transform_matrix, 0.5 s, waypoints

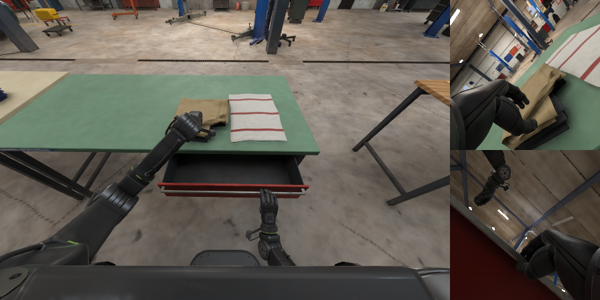R 381 -158 768, 98 -1 -22, 22 0 98, 7, tips 13 30 104, 17 50 106, 3 50 105, -10 50 102, -24 46 92. L 613 112 937, 33 6 -94, -94 2 -33, 30, tips 13 -18 104, 17 -60 105, 3 -60 105, -10 -60 102, -23 -62 92. Base. Head 0 52. Camera 129 1 1385, 62 0 -78, 0 -100 0
right matrix: 0.012 0.215 0.977 0.381 1.000 0.003 -0.013 -0.158 -0.006 0.977 -0.215 0.768; gripper: 0.007; thumb: 0.013 0.030 0.104; index: 0.017 0.050 0.106; middle: 0.003 0.050 0.105; ring: -0.010 0.050 0.102; little: -0.024 0.046 0.092
left matrix: 0.004 -0.942 0.334 0.613 -0.998 0.017 0.060 0.112 -0.063 -0.334 -0.941 0.937; gripper: 0.030; thumb: 0.013 -0.018 0.104; index: 0.017 -0.060 0.105; middle: 0.003 -0.060 0.105; ring: -0.010 -0.060 0.102; little: -0.023 -0.062 0.092
base: 0.000 0.000 0.000
head: 0.001 0.899

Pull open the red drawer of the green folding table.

right matrix: 0.009 0.212 0.977 0.330 1.000 -0.003 -0.009 -0.159 0.001 0.977 -0.212 0.767; gripper: 0.000; thumb: 0.017 0.064 0.085; index: 0.017 0.027 0.095; middle: 0.004 0.041 0.100; ring: -0.010 0.046 0.100; little: -0.024 0.046 0.091
left matrix: 0.004 -0.942 0.335 0.613 -0.998 0.017 0.061 0.112 -0.063 -0.334 -0.940 0.937; index: 0.017 -0.061 0.105; little: -0.023 -0.063 0.092
head: -0.002 0.899
